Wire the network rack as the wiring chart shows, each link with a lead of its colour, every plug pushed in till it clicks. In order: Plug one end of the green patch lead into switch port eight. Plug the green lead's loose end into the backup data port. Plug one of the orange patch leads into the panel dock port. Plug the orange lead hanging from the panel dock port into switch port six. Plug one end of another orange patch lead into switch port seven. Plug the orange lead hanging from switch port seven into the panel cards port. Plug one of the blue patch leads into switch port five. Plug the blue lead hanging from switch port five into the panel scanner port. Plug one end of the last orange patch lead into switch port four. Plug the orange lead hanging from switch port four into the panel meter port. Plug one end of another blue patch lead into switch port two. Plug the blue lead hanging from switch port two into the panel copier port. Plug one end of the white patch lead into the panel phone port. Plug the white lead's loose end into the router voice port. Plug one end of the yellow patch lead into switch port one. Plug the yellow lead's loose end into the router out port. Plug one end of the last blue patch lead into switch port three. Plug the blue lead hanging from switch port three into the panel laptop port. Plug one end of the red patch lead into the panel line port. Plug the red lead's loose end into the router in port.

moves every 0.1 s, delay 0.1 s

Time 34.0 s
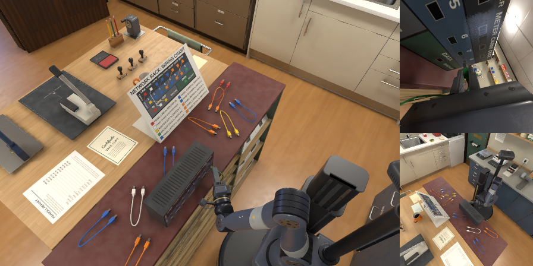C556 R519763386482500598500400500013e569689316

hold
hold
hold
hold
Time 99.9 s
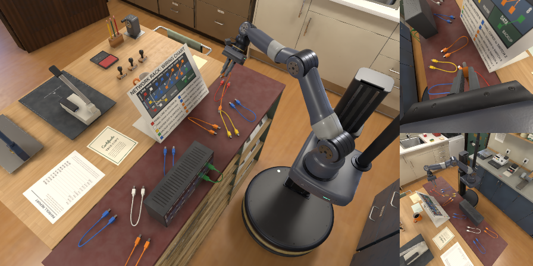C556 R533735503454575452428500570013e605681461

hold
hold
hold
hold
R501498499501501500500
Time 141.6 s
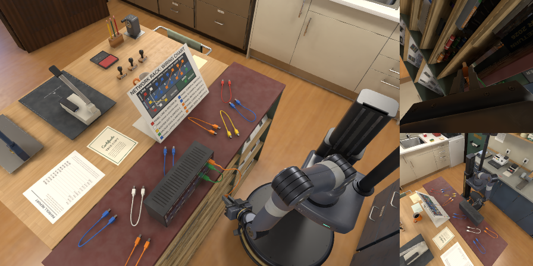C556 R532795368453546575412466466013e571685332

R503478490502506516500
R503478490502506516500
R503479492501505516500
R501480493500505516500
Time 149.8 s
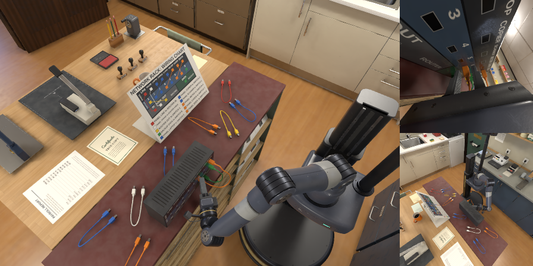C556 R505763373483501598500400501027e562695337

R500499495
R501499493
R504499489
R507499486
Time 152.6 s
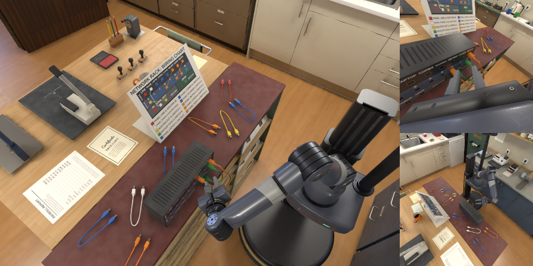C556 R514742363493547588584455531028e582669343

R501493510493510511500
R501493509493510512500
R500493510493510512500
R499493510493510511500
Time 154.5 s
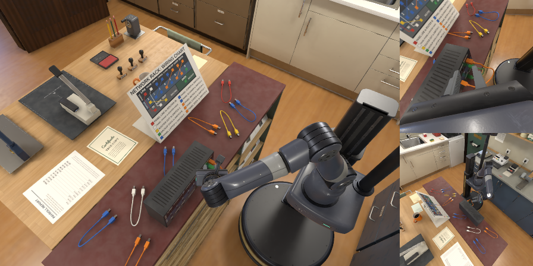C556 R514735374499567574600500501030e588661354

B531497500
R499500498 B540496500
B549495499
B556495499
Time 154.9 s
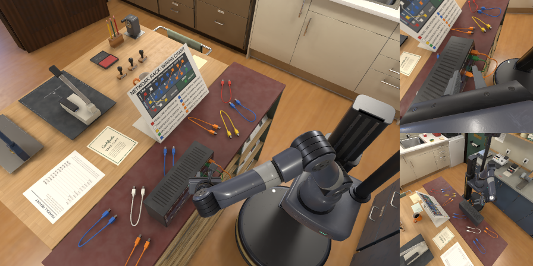C556 R506734364499567574600500501030e580661345

B561495500
B566494500
B566493499
B566493499
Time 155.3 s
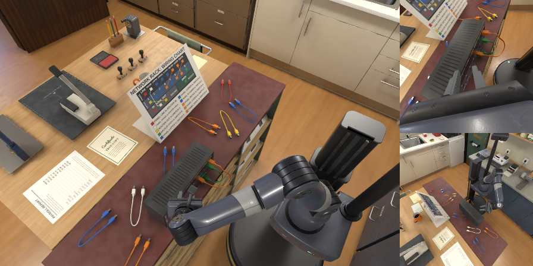C556 R489735343499567574600500501030e563661324

B564494499
B560495500
B556495500
B549495500
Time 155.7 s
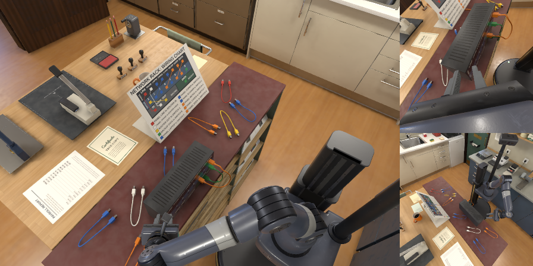C556 R471735322499567574600500501030e545661303

B541496499
B530497499
B520498500
B509499500
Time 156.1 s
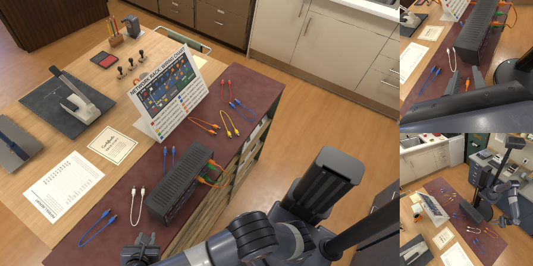C556 R459735309499567574600500501030e533661289

hold
hold
hold
hold
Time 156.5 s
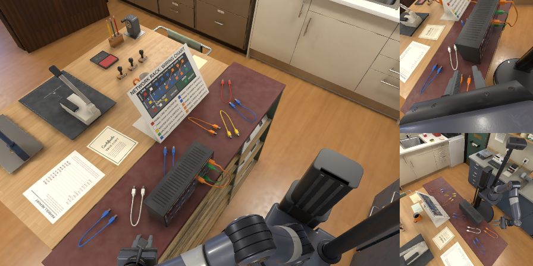C556 R458734307499567574600500501030e532661288

R500503502500501500500
R499506503501503500500
R497512504501506500500
R496517505502508500500
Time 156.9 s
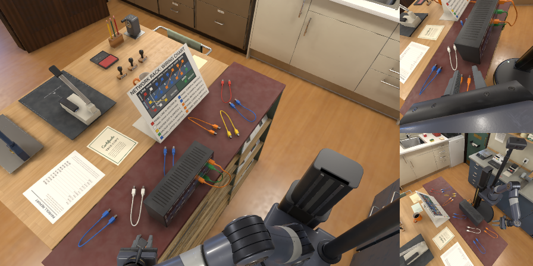C556 R458736308501567574600500499030e530662287

R496523508502511500500
R495526509503512500500
R495528509504513500500
R496529508504513501503
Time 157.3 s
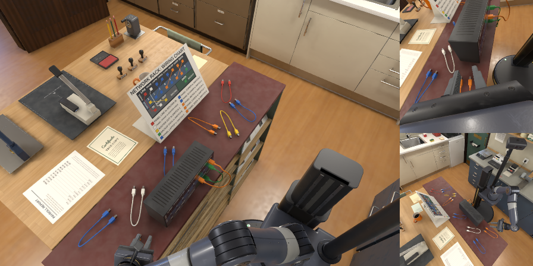C556 R455745311512564576599500484030e521669287

R498527506503511501500
R499525505503510500495
R499522503503507500500
R500521501502504499500
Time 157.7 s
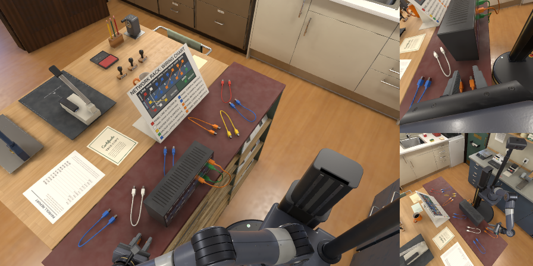C556 R454757313526560576594502467029e511680286

R501517500501502498500
R501513500501501498500
R500509500
R500505500500500499500
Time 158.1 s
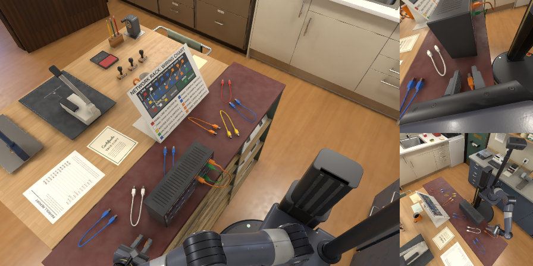C556 R454765313530558576593501463028e506687285

hold
hold
hold
R501500500
R500502499
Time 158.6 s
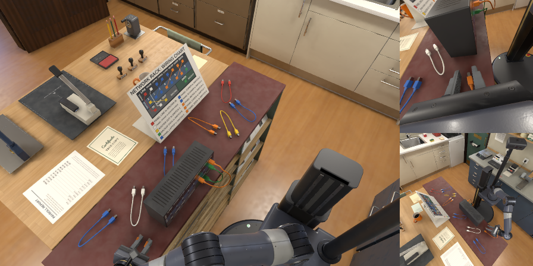C556 R454767313531557576593500463028e505688285

R500504499
R500504499
R500504499
R500505498
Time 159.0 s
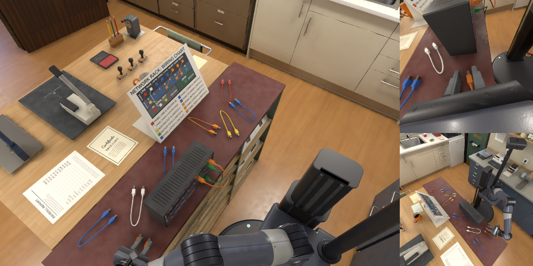C556 R453768313531557576593500463028e505689285

R500505498
R500505499
R500505499
R500505498
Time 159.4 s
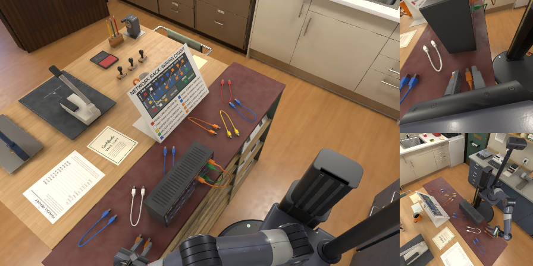C556 R453771312531557576593500463028e504691284

R501505498
R501505499500500501500
R501505500
R501505500
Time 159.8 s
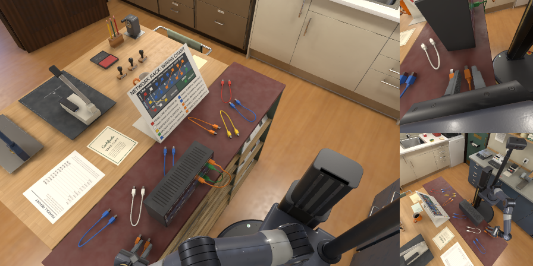C556 R453773311530557576593500463028e503692284

R500505500
R500505501
R501504501
R501503501
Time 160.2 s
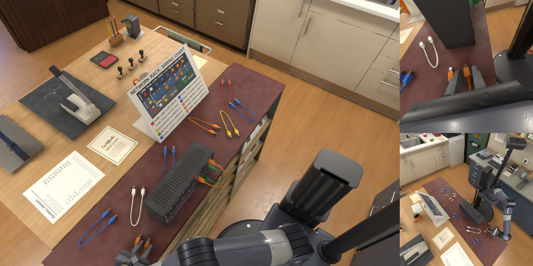C556 R453776311530557576593500462028e502694284

R501502500
hold
R501500500
hold
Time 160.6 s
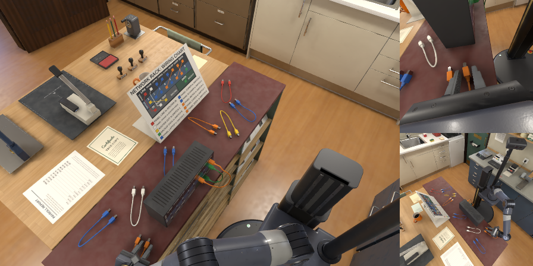C556 R453777311530557576593500463028e502694284

hold
R501499501500500500472
hold
hold
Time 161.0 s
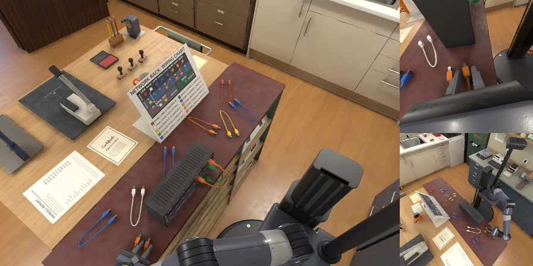C556 R453777312530557576593500463021e502694284

hold
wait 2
R501498500
R501495500
R501490500
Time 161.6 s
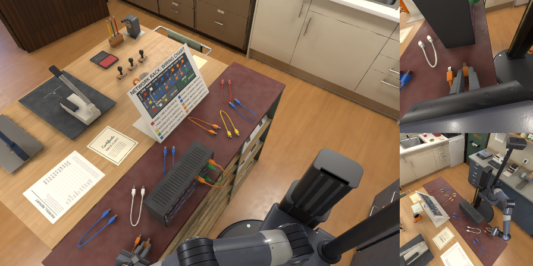C556 R453777312530557576593500463013e502694284

R501486500
R501483500499499500500
R501480501499499499500
R500477502500498498500
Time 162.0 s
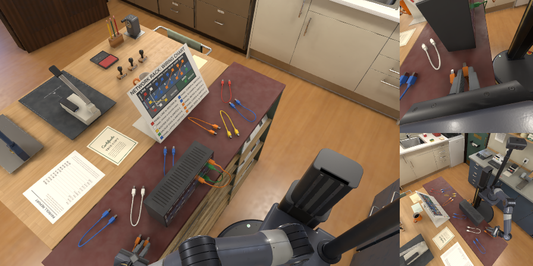C556 R453771311530558576593500463013e504691284

R500475503500496497500
R500472503500495496500
R501471503499494496500
R501470503499493495500
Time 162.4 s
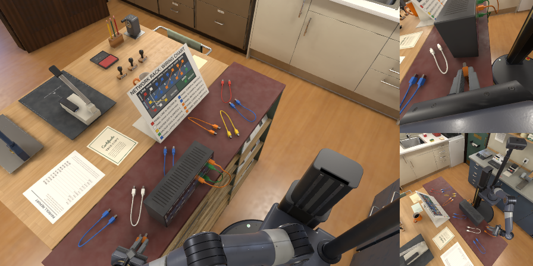C556 R452761312529557577595496468013e507685285

R502470502499493495500
R501470502499493495500
R501469503500493495500
R500469503500493495500
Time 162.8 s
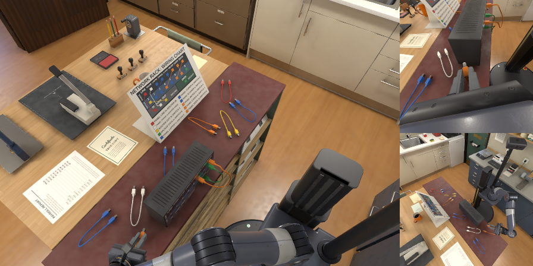C556 R453748313524557579597488478013e512678286

R500470501499493495500
R501470501499493495500
R502470503500493495500
R501469504500494496500
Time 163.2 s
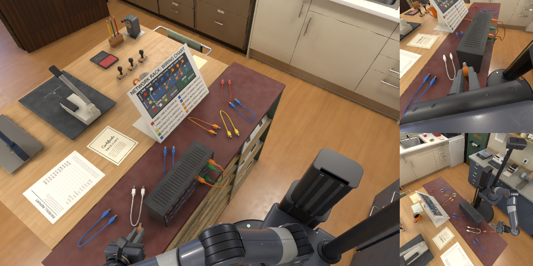C556 R452735314520556581597481489013e517673287

R500469504500494496500
R501469503500494496500
R503471501500494496500
R504471499500493495500
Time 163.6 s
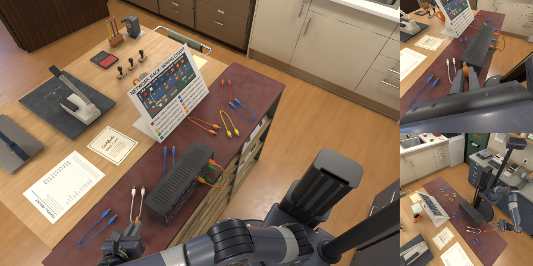C556 R452722315516555582597474498013e522668288

R506472498500492494500
R509474496501492493500
R512476493502491492500
R516478489502490490500
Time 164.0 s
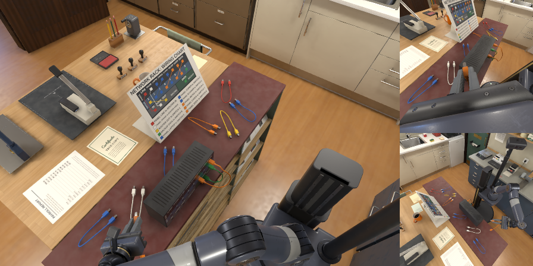C556 R455710314511553584594466509013e528663288

R520480488502490489500
R521481486502490489500
R520482486502490490500
R518484488503490490500
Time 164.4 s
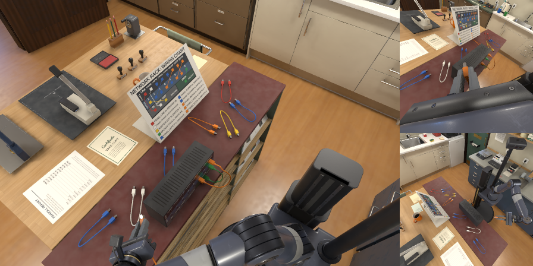C556 R462701309506549587585451522013e537658287

R517485489503491490500
R515486490502492492500
R512488492501494494500
R509492494501496496500
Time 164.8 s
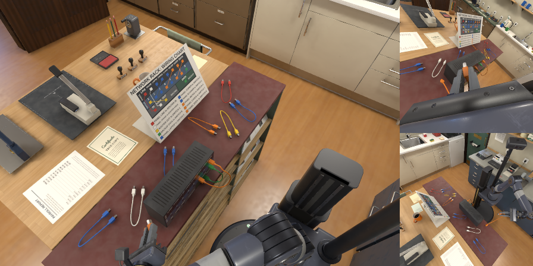C556 R470695304500545589573439531013e545654287

R506496496501497497500
R504498498
hold
hold
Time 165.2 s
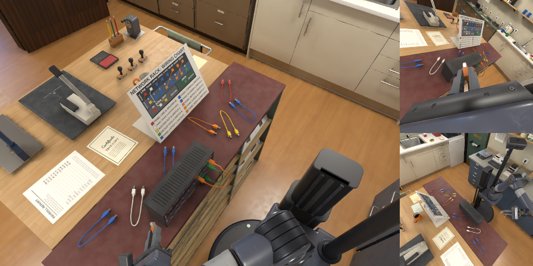C556 R472693302498544590569436533013e548653287

hold
B498500500
B491501500
B480503500
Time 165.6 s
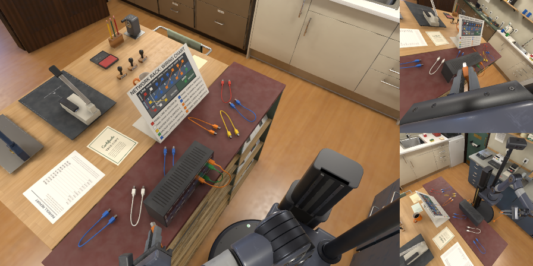C556 R472693302498544590569436533013e548653287

B467504500
B457506499
B449507499
B443508499
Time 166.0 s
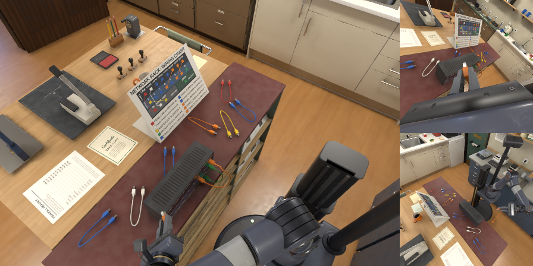C556 R481693312498544590569436533013e557653297

B438508500
B434508500
B435508499
B435508499
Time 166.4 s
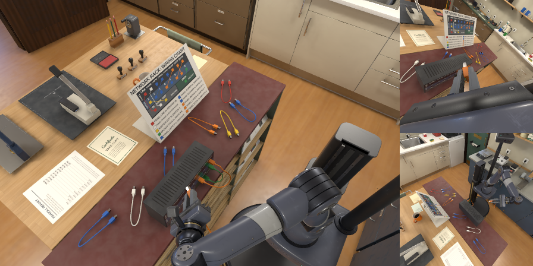C556 R499693331498544590569436533013e574653316

B440508499
B444507500
B453506500
B461505500
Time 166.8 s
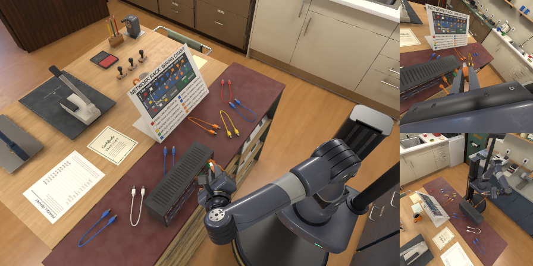C556 R517693352498544590569436533013e592653336

B472504499
R499500499 B484502499
hold
hold
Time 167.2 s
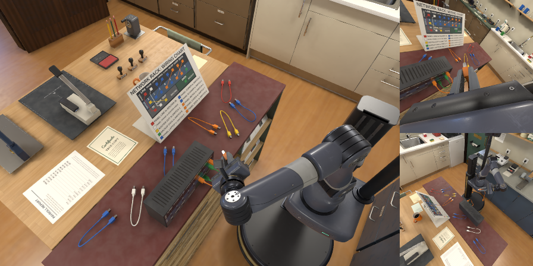C556 R525693362498544590569436533013e601653346

hold
hold
hold
hold
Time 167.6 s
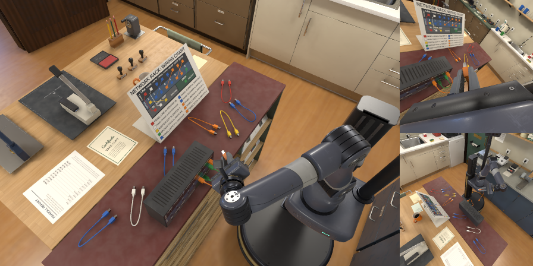C556 R525693361499544590569436533013e600653346

hold
R501502500501499499500
R501505500502498498500
R501511500504497496500
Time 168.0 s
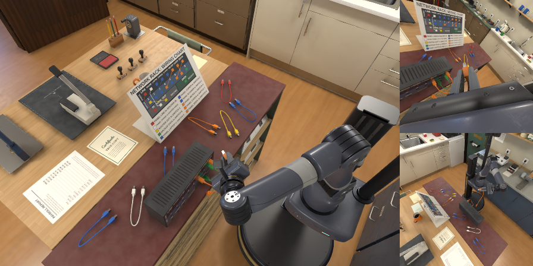C556 R525693361498544590569435533013e601653346

R502516500506496494500
R502522499508495493500
R502526498509493492500
R502529498510492490500
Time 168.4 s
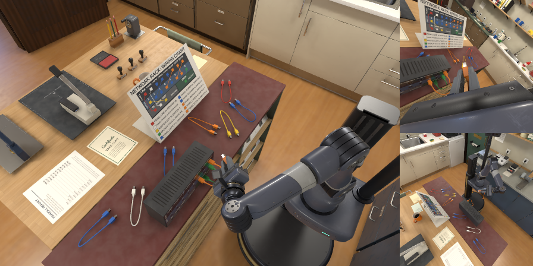C556 R526700361496536593562427531013e599654344

R502529499510492490500
R500530500510492490500
R499531499510492490500
R500530498509491490500
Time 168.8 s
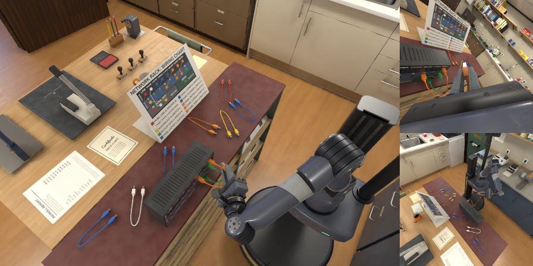C556 R526713360489522597546415525013e595657340

R501530497509491490500
R500529497509491489500
R498529497509492489500
R497528500508492490500
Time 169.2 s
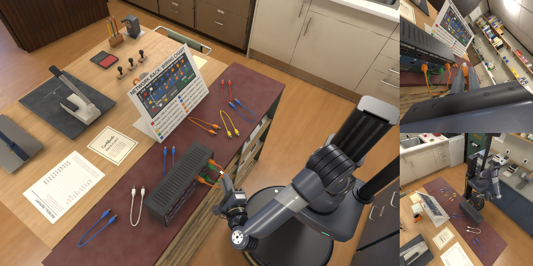C556 R526726359478510597529406517013e590661335

R496527503507493491500
R496525508506495491500
R495525513505496491500
R494523518504497493500
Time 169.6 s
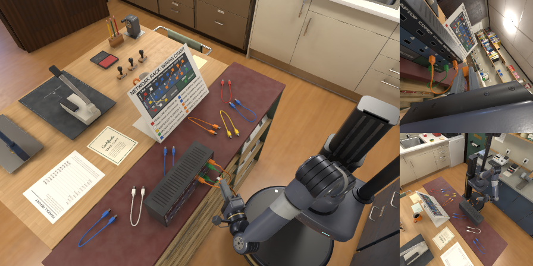C556 R524738360470503595514401508013e583667330

R493521521504498494500
R494519520503499494500
R494518518502499495500
R494516517501499497500
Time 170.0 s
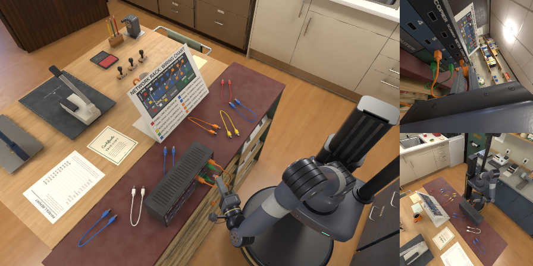C556 R521748368467501594504400502013e575673331

R494515517501499498500
R495512514
R495511512
R496511509
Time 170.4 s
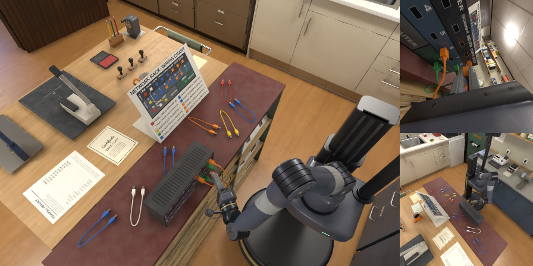C556 R518754375466500594500400500013e570677334

R497511507
R498510505
R499509503
R500508501
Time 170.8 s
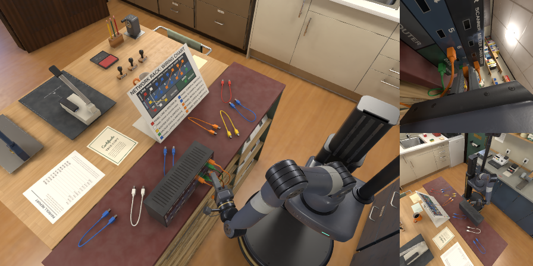C556 R516759378466500594501400500013e566681335

R500507500
R500505500
R499503501
hold
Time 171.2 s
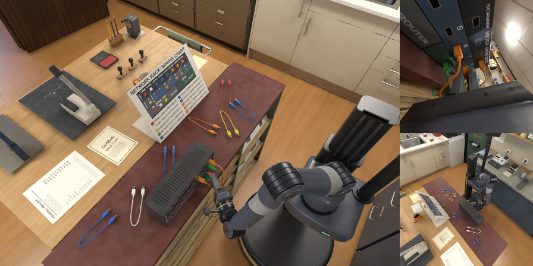C556 R516762378466500594500400500013e564683334

hold
R501499500
hold
hold
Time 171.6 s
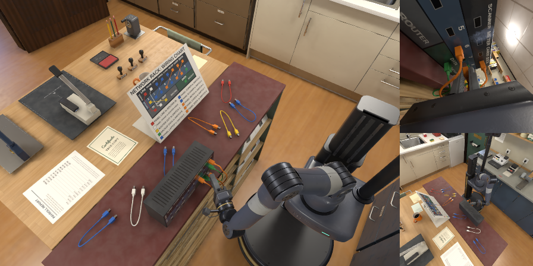C556 R516763378466500594500400500013e564684334

hold
hold
hold
hold
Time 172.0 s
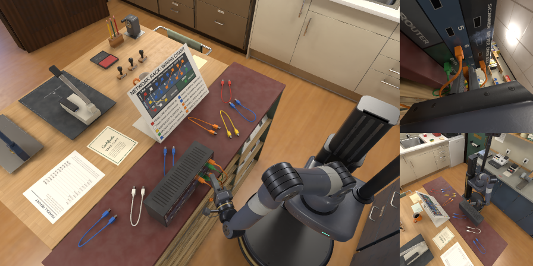C556 R516762378466500594500400500013e564683334

hold
hold
hold
hold
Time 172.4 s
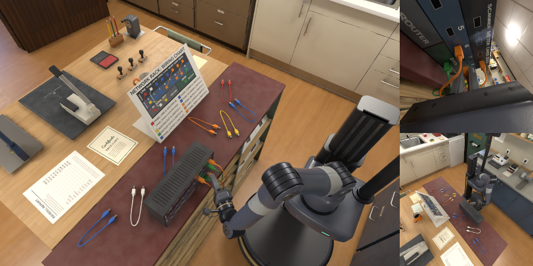C556 R516762378466500594500400500013e564683334

hold
hold
hold
hold
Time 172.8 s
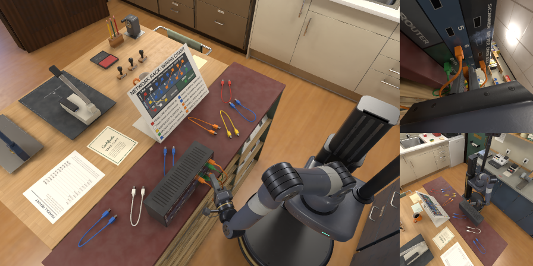C556 R516762378466500594500400500013e564683334

hold
hold
hold
hold
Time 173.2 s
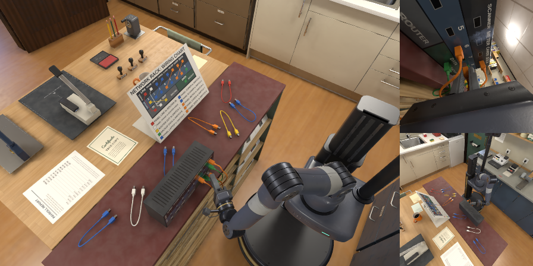C556 R516762378466500594500400500013e564683334

hold
hold
hold
hold
